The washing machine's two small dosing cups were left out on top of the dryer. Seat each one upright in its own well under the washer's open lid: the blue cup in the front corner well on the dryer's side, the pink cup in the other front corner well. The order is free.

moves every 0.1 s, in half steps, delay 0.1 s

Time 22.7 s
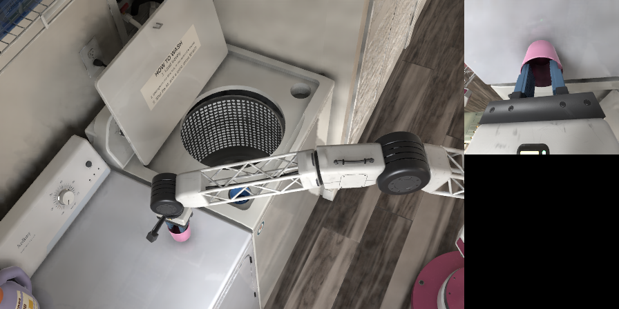C556 R435857428500600500408500539029e591785428

R538448553500490500500
R559468572499488498500
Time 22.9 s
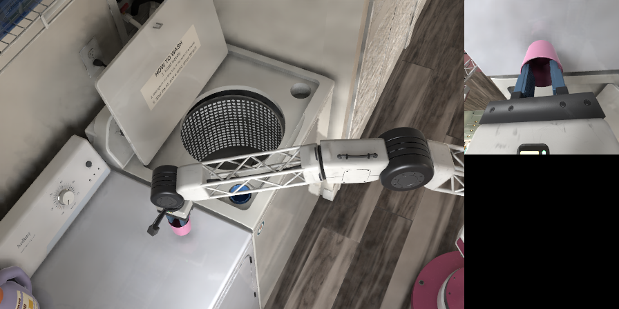C556 R437850432499600500407499536029e594780431

R566484584500488500500
R569496589500488500500
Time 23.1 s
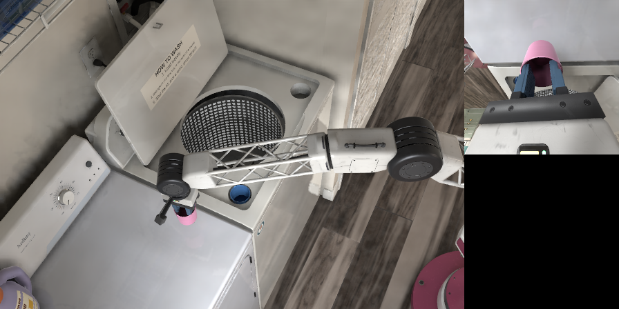C556 R444847440500600500405500532029e601772435

R566500588500488500500
R564500589500490500500
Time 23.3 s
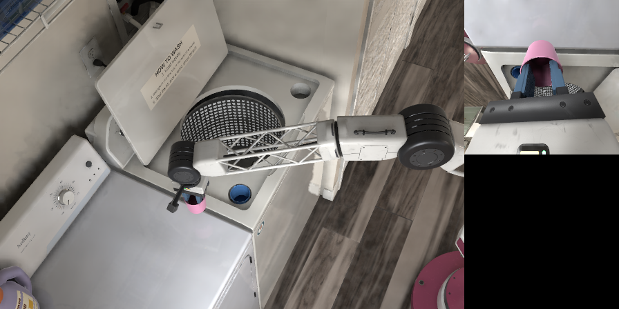C556 R452847450499600500404499527029e607766439

R564498587500490500500
R564498587499488498500
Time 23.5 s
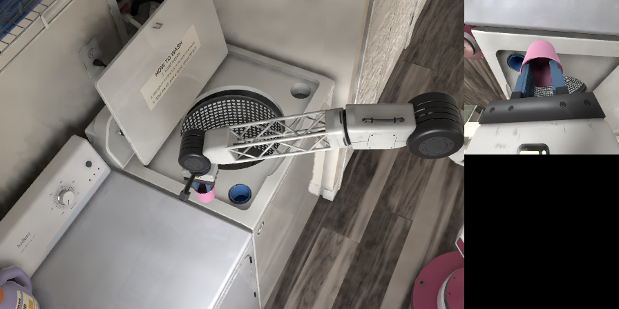C556 R459847459499600500403499524029e612762443

R565500584499488498500
R566504584500488500500
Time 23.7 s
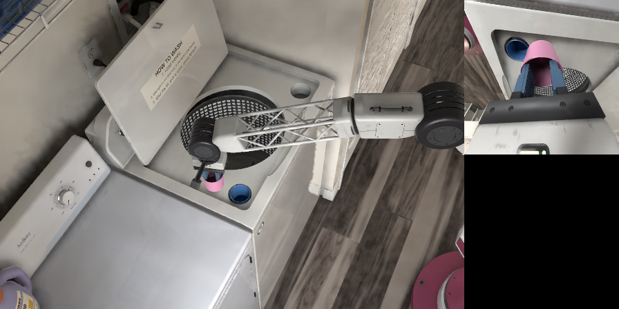C556 R466847468500600500402500519029e617758447

R567502590500488500500
R566500593502490499500
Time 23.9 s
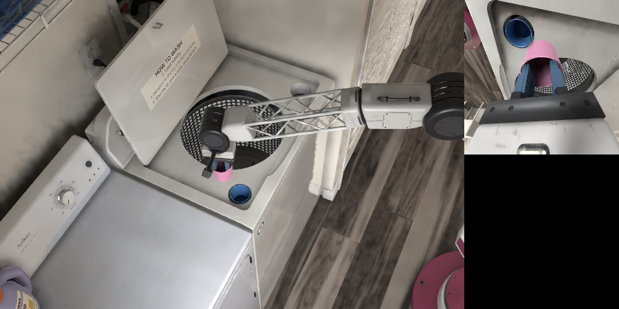C556 R473848477499600499401499515029e622754450

R566502593502490499500
R565502591500488500500
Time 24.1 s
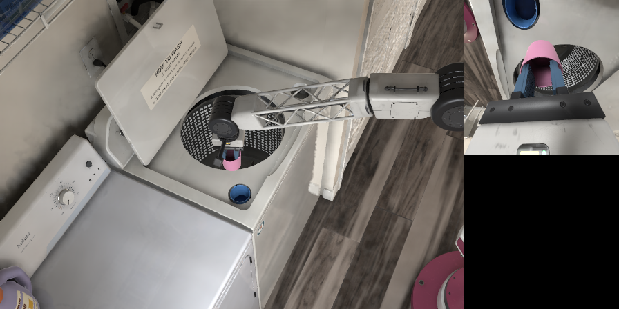C556 R480848488499600500401499511029e627751454

R566498588500488500500
R566498588499488498500
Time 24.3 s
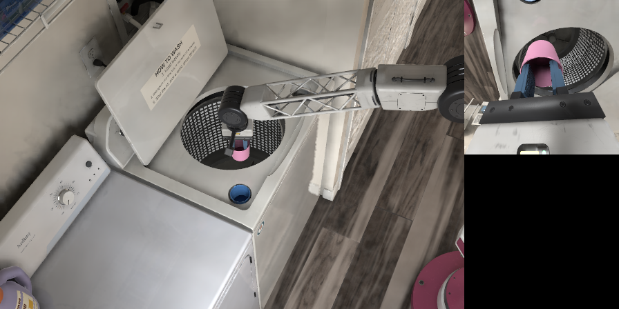C556 R487848497499600500400499506029e632748458

R566498588499490498500
R566502588502490499500
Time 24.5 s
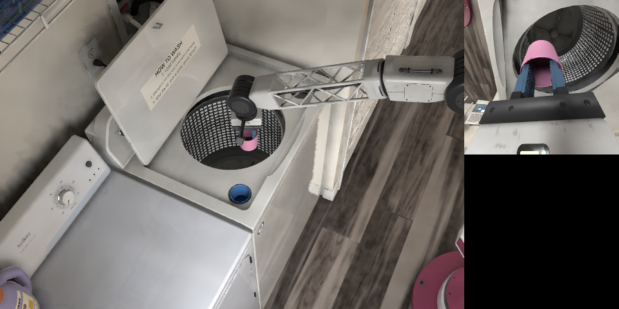C556 R494848507500600499400500502029e636746461

R563500592502488499500
R563502596500488500500
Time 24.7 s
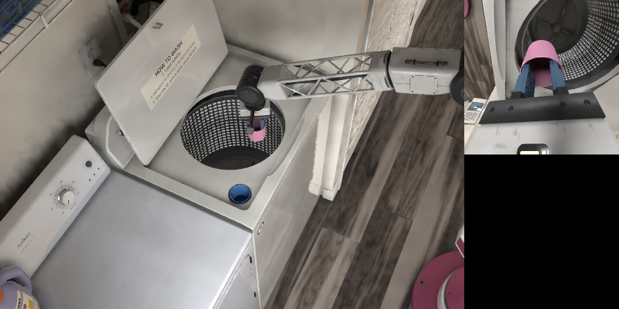C556 R502848516500600500400500498029e640744465

R561504595500488500500
R560500593500488500500
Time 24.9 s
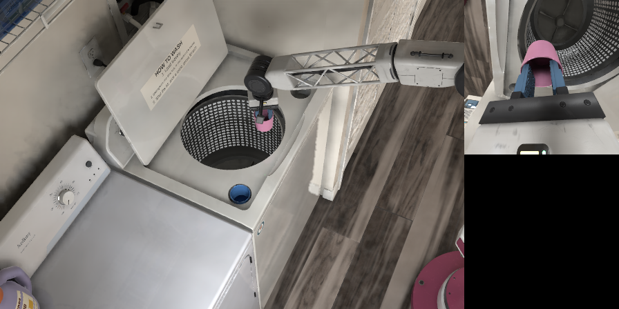C556 R509848527499600500400499493029e644743468

R563502592500488500500
R567498590502490499500
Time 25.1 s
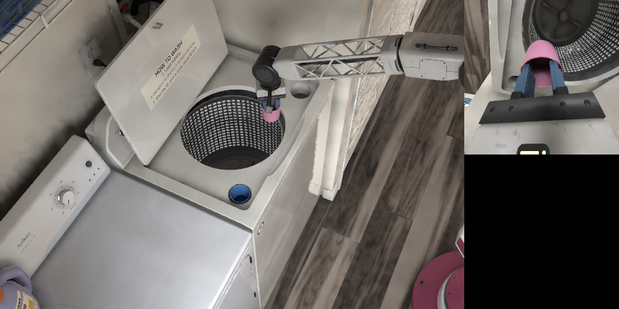C556 R515849537499600499401499489029e647742472

R566500588502490499500
R565504586500488500500
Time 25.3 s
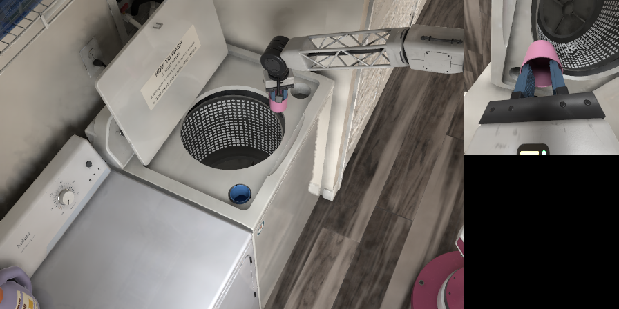C556 R522848546500600500401500485029e651741475

R568514587500488500500
R565522586500490500500
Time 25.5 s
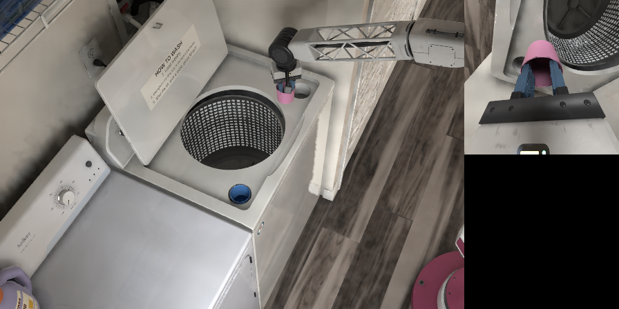C556 R530849556499600500402499480029e654741479

R558528575499490498500
R545526558502492499500
